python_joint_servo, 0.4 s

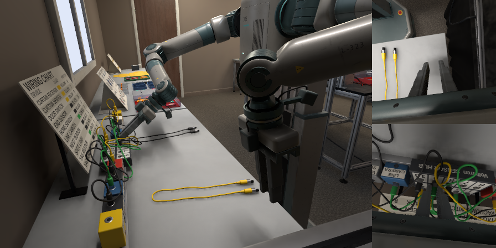R joints 74 20 -109 107 15 -81 106, 677 -38 84, 77 0 -64, 0 100 0, 13. L joints 101 86 -121 122 86 -81 36, 360 498 128, -17 0 -99, 0 100 0, 24. Torso joints 798. Base. Camera 624 841 447, -22 -90 -36, -96 26 -6
right.servo_j([1.284, 0.350, -1.904, 1.865, 0.270, -1.412, 1.848])
right.gripper.move(0.013)
left.servo_j([1.764, 1.508, -2.106, 2.135, 1.498, -1.410, 0.628])
left.gripper.move(0.024)
torso.move(0.798)
base.move(0.000, 0.000, 0.000)

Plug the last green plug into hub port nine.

right.servo_j([1.262, 0.345, -1.908, 1.835, 0.258, -1.390, 1.848])
right.gripper.move(0.000)
left.servo_j([1.764, 1.504, -2.106, 2.131, 1.500, -1.411, 0.627])
